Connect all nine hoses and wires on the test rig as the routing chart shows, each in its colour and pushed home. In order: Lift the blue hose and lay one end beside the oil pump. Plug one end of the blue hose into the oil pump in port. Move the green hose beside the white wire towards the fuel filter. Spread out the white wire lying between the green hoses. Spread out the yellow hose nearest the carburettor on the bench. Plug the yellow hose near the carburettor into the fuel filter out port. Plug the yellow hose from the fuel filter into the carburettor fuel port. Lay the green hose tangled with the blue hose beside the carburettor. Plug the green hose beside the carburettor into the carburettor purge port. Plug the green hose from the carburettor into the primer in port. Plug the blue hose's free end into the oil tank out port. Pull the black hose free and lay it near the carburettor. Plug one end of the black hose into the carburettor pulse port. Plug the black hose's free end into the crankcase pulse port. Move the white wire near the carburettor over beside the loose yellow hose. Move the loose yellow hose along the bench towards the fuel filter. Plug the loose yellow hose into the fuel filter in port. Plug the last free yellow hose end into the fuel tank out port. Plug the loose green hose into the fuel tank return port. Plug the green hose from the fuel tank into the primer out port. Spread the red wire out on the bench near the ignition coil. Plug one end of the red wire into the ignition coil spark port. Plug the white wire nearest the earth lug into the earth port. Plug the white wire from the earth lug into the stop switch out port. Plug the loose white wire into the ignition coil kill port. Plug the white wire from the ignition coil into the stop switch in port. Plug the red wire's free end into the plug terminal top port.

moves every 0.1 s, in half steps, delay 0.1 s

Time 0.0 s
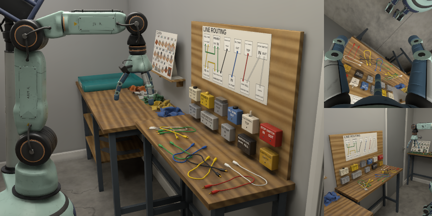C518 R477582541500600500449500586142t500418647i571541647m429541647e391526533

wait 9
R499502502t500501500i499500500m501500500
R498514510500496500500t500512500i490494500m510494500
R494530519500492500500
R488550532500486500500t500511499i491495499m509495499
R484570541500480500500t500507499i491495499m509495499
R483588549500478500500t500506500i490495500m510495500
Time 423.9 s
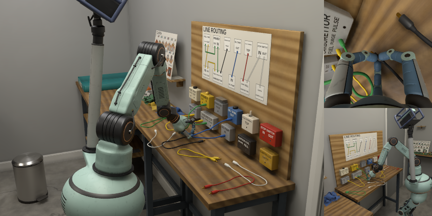C518 R535678688559574533435568464008t500490632i511504634m488506634e485557625

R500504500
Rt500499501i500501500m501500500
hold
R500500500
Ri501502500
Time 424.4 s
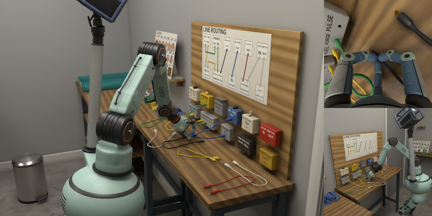C518 R535679688557576532434565464005t500489632i509505632m491506633e486557625

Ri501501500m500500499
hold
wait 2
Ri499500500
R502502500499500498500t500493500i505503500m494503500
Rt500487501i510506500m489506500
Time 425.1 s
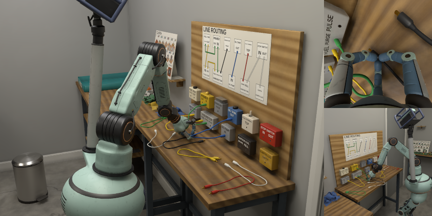C518 R535679688557576532434565463006t500489633i510505632m491506632e486557625

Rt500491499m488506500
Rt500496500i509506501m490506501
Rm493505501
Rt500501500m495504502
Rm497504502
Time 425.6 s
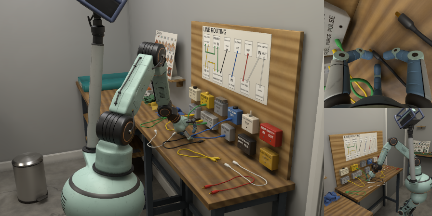C518 R535679688557575532434566463028t500479633i519510632m480510631e486557625

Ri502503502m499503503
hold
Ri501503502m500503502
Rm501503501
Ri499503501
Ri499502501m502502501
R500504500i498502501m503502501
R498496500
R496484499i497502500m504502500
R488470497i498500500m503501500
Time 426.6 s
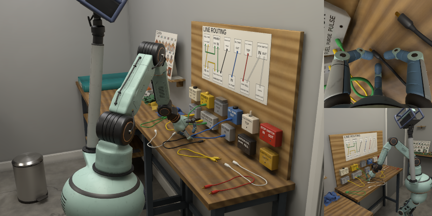C518 R535678688557576532434565463028t500480633i519512634m481512634e486557625

R477464494i499498499
R465464492m501499500
R459468490m500498499
R455470489
R455472489m499498499
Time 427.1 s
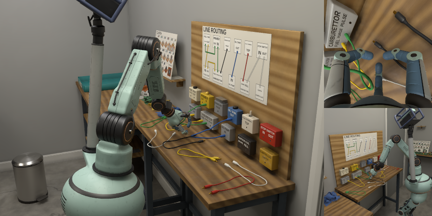C518 R526669686557575532434566463025t500480633i518511633m483512633e480550620

R465478494
R476486496
R488494497
R496498499
hold
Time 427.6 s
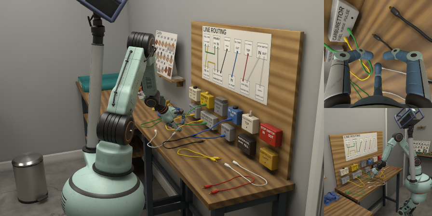C518 R519664685558575532434566463025t500480633i518511633m482510633e476545616

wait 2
R511504505500498500500
R525510508500496500500
R540518512500494500500
R552524516500492500500
R557528518500490500500
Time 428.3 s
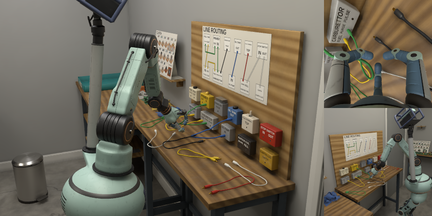C518 R524667686557575533435566461025t500480633i518511633m482510633e478547618

R557528518502490500500
R545532511502494500500
R528536505500496500500
R514530503
R504520501
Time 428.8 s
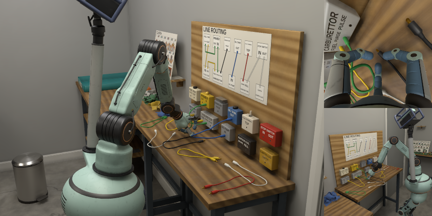C518 R537675690554576537438565457025t500480633i518511633m482511633e487555622

R500512500m500499500
hold
hold
hold
hold
R500484500
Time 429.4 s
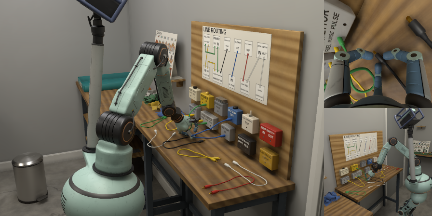C518 R537678690554575537438566457025t500480633i518511633m482510633e488557624

R494470499
R478462491
R461462484
R451462482
R447468481
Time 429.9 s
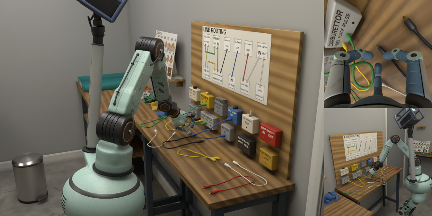C518 R531670688554575538438566457025t500480633i518511633m482510633e484551619

R453474483
R466482488
R481490493500498502500
hold
R500500500500500500500
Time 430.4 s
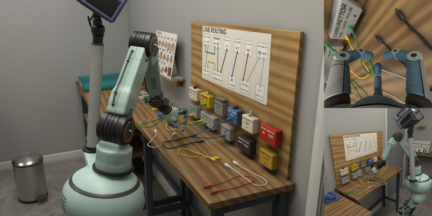C518 R522664684553576538438565456025t500480633i518511633m482510633e478545614

hold
hold
hold
R504500501500498500500
R508500502500496500500
hold
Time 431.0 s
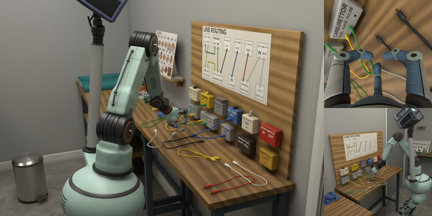C518 R523664685553575538439566456025t500480633i518511633m482510633e478545614

R504500499
hold
R500500500
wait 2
R513508505
R530518511
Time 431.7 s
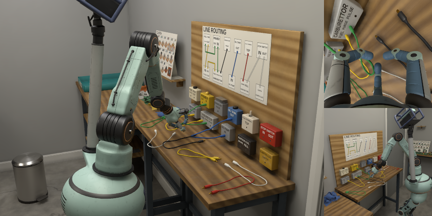C518 R523664685553575539439566456025t500480633i518511633m482510633e479545614

R545530519500502500500
R554536523
R551540518500502500500
R538540513
R519536507
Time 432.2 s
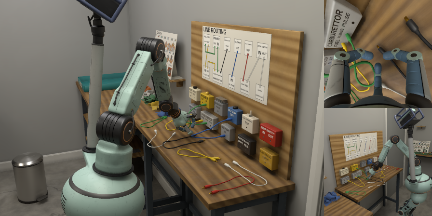C518 R534671689553576538438565456025t500480633i518511633m482510633e486552620

R506528501
R502516500
hold
hold
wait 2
R500504500500502500500
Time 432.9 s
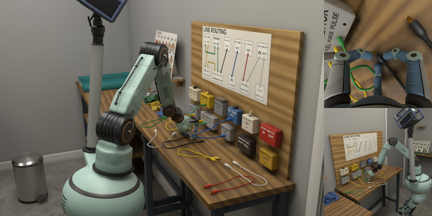C518 R538679690553576538438566456025t500480633i518511633m482510633e488557624

R500508500500504500500
Rm500501500
hold
hold
Rt500505500i495499500m504499500
hold
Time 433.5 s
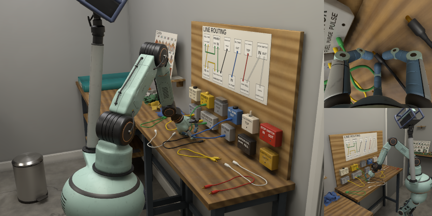C518 R538679690554576537438565457024t500480633i518509632m483509632e488557624

Ri495499500
Rt500504500i495499500m504499500
Rt500504500i496498500m504499501
Rt500504500i496499500m504499501
Rt500500499i499500500m501500500
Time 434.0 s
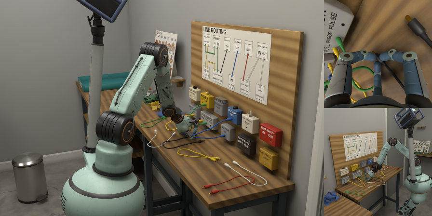C518 R538679690554576537438565457011t500487633i512506633m487506633e488558624

Rt500503498i494498496m506498496
Rt500506496i489495493m510496493
Rt500508495i487494490m513494491
R502502500503502497500
R500502500507502489500
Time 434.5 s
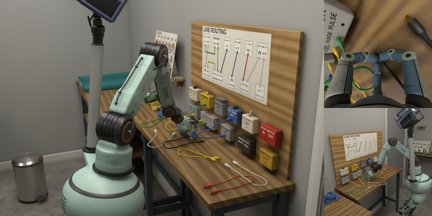C518 R538679690554575537438566458007t500492629i512505633m487505633e488558624

R500500500510500484500t500504499
R498500500512500482500t500503500
R498498500513500480500
R498498500513500480500
R500494500510500484500
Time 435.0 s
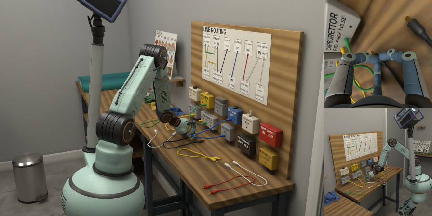C518 R538678690565562544448578465006t500494628i512504633m487505633e488560627

R500490500
R500484502500500498500t500502500i487495491m512495491
R501478502497500503500i487495492m512495492
R502476500496500507500t500501501i488495492m511495492
R500476500494500509500i488496492
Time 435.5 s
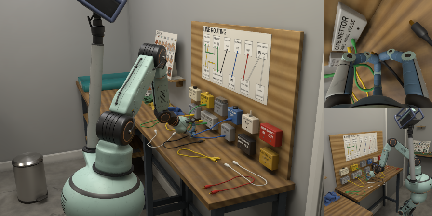C518 R538674690567559545451580467005t500494628i512504634m488506633e487559627

R500480500i489497492m510496493
R500486502t500500501i490497493m509496494
R500494502500500502500t500499502i491498494m508497495
Ri491498495
Rt500498502i492498495m507497496
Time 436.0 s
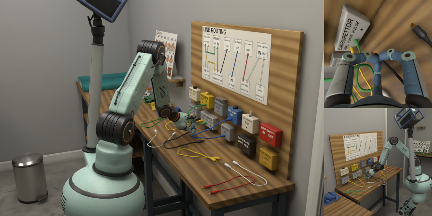C518 R537671690564563544448578465006t500494628i512504634m488506633e485555623

hold
Rt500499502i493499496m506498496
R502506500498500501500t500499502i494500497m505498497
R502516500494500507500
R500524500493500513500t500499501i495500497
